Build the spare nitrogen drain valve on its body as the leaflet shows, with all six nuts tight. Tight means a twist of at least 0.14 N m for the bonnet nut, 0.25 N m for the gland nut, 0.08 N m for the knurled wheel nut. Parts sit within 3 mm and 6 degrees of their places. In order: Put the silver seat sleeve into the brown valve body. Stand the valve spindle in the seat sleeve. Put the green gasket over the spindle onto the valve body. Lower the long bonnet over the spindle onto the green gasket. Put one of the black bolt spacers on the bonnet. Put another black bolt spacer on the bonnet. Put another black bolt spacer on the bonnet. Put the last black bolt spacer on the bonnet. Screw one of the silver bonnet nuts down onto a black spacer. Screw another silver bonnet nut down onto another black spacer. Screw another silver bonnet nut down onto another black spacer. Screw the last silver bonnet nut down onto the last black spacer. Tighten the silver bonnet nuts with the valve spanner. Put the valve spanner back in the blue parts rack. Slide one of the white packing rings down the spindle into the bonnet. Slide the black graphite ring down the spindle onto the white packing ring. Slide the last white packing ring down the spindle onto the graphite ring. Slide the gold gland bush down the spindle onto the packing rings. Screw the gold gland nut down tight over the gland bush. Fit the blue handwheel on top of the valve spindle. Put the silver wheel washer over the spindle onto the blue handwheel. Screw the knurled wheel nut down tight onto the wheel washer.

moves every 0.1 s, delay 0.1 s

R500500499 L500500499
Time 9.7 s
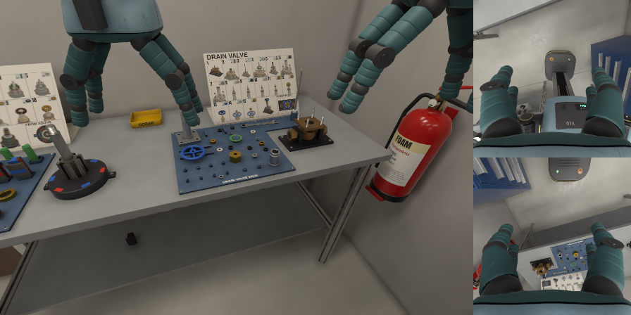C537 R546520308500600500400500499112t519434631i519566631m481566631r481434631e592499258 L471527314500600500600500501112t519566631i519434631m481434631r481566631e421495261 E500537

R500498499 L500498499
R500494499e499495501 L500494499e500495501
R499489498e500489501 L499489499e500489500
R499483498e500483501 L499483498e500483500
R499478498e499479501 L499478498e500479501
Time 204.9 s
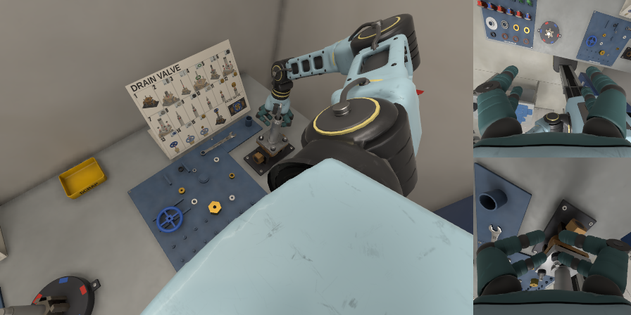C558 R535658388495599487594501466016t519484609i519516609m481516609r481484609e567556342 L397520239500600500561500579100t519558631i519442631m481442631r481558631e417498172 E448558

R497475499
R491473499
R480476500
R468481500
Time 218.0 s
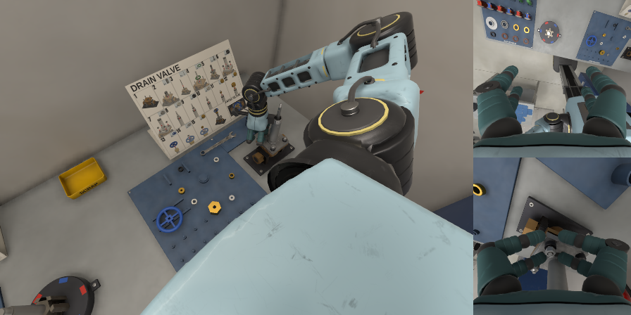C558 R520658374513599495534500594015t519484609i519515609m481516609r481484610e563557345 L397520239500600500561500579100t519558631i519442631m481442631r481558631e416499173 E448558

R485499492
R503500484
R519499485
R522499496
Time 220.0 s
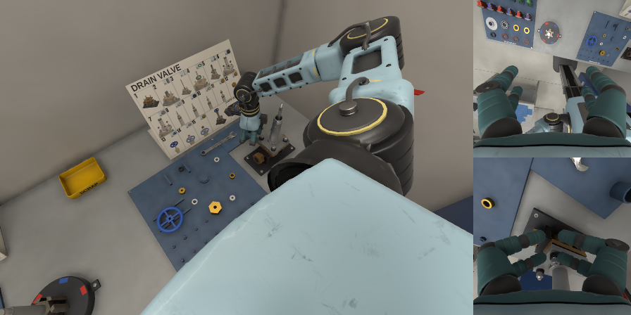C558 R517658371513599496534500594015t519484609i519515609m481517609r481484609e565557343 L397521239500600500561500579100t519558631i519442631m481442631r481558631e418498172 E448558

R517500505
R498499512
R482499511
R478499501
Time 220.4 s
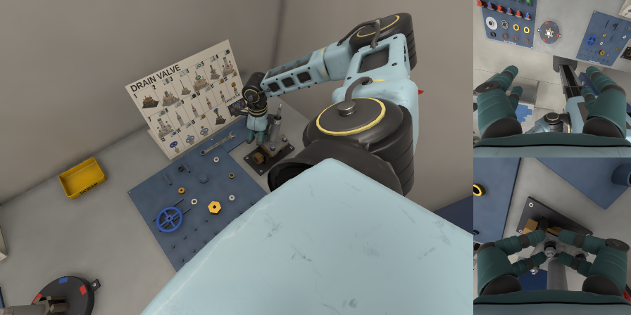C558 R520658374513599495534500594015t519484609i519515609m481516609r481483610e563557345 L397520239500600500561500579100t519558631i519442631m481442631r481558631e416499173 E448558

R485499491
R504500485
R519499486
R522499496
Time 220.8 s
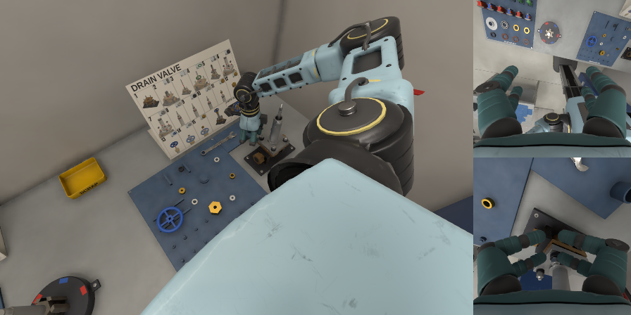C558 R517658371513599496534500594015t519484609i519515609m481517609r481484609e565557343 L397521239500600500561500579100t519558631i519442631m481442631r481558631e418498172 E448558

R519500505
R509499508
hold
hold
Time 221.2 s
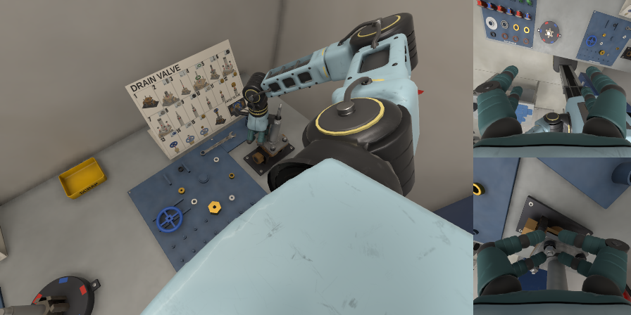C558 R522658373513599495534500594015t519484609i519515609m481516609r481484609e566556344 L397520239500600500561500579100t519558631i519442631m481442631r481558631e416499173 E448558

hold
hold
R490499503
R480499505
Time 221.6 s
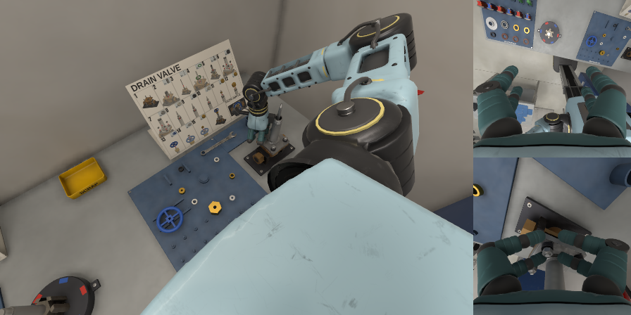C558 R522658373513599495534500594015t519484609i519515609m481515609r481484609e566556343 L397520239500600500561500579100t519558631i519442631m481442631r481558631e417498172 E448558

R478499499e485504507
R485499491r500503498
R503500485r500502499
R518500486
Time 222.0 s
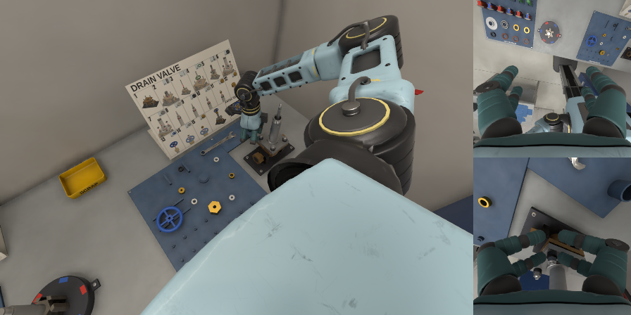C558 R516658372513599495534500594015t519484609i519515609m481515609r481484609e563557345 L397520239500600500561500579100t519558631i519442631m481442631r481558631e417498173 E448558

R522499496
R517500505
R499499512500501500500
R483499511
